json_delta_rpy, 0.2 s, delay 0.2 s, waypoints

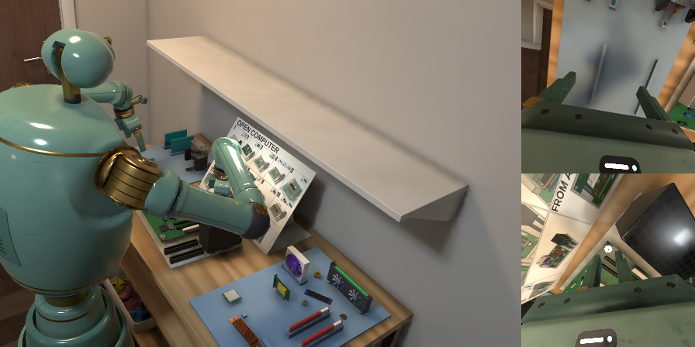R 464 -144 87, 0 0 -100, -79 -61 -1, 25. L 468 320 123, 25 -4 -97, -17 -98 0, 110. Base. Camera -404 -942 964, 68 51 -53, 66 -75 11

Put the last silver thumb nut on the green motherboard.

{"right": {"position": {"x": 0.8, "y": 0.6, "z": 18.3}, "rotation": {"roll": -0.1, "pitch": 0.3, "yaw": 8.2}}, "left": {"position": {"x": 0.0, "y": -0.2, "z": 0.7}}, "base": {"forward": 0.1, "left": -0.1, "turn_left": 0.0}}
